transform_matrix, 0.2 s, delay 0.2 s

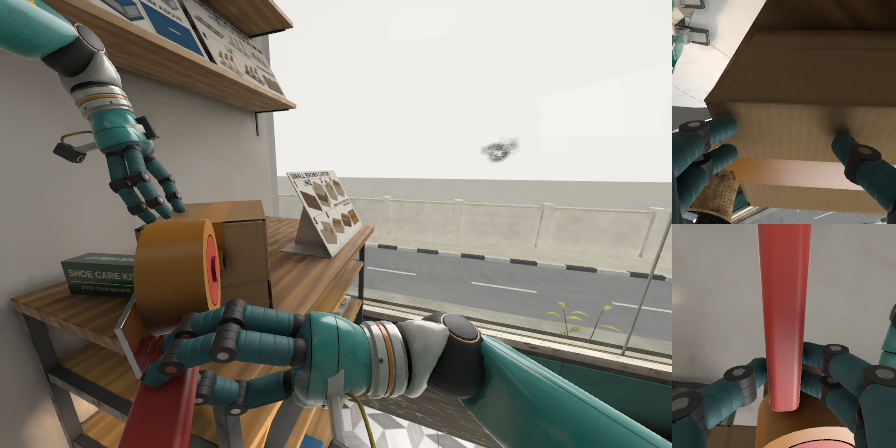R 366 68 131, 3 99 10, -25 -9 96, 15, tips 0 -17 145, 12 16 146, -12 15 146. L 619 173 217, -2 -35 -94, 100 7 -5, 69, tips 0 44 145, 12 -42 146, -12 -42 147. Base. Head -12 14. Camera 198 -20 283, 95 -20 -24, -21 -98 0
right matrix: -0.968 -0.249 0.027 0.366 0.051 -0.092 0.994 0.068 -0.245 0.964 0.101 0.131; gripper: 0.015; thumb: 0.000 -0.017 0.145; index: 0.012 0.016 0.146; middle: -0.012 0.015 0.146
left matrix: -0.083 0.996 -0.022 0.619 0.933 0.070 -0.353 0.173 -0.350 -0.050 -0.935 0.217; gripper: 0.069; thumb: 0.000 0.044 0.145; index: 0.012 -0.042 0.146; middle: -0.012 -0.042 0.147
base: 0.000 0.000 0.000
head: -0.209 0.246

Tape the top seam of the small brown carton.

right matrix: -0.968 -0.251 0.030 0.369 0.055 -0.092 0.994 0.068 -0.246 0.964 0.103 0.125; gripper: 0.001; thumb: 0.000 0.008 0.132; index: 0.012 -0.007 0.135; middle: -0.012 -0.004 0.138
left matrix: -0.078 0.997 -0.025 0.619 0.934 0.064 -0.352 0.173 -0.349 -0.051 -0.936 0.208; gripper: 0.071; thumb: 0.000 0.043 0.145; index: 0.012 -0.049 0.147; middle: -0.012 -0.043 0.147
